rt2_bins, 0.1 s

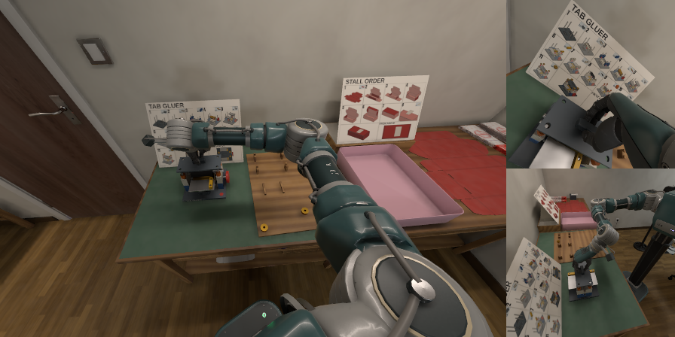R 639 -96 160, 3 -1 -100, 90 -44 3, 11, tips 15 33 124, 24 59 125, 6 59 125, -10 43 56, -22 42 51. Base. Head -30 47. Camera 124 -43 618, 59 -34 -73, -50 -86 0

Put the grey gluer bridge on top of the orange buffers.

0 128 128 127 128 128 128 255 129 127 129 128 128 128 128 129 129 128 128 128 128 128 128 128 128 128 128 128
